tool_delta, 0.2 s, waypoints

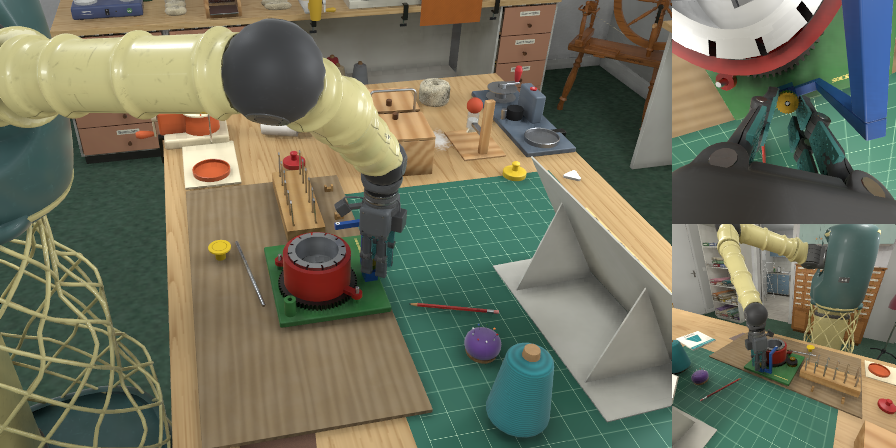R 86 847 1051, 0 100 0, 38 0 92, 25. Base. Camera 919, 0 58 81, 100 0 0

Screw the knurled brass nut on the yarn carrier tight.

R501497500500500524497 B500500500
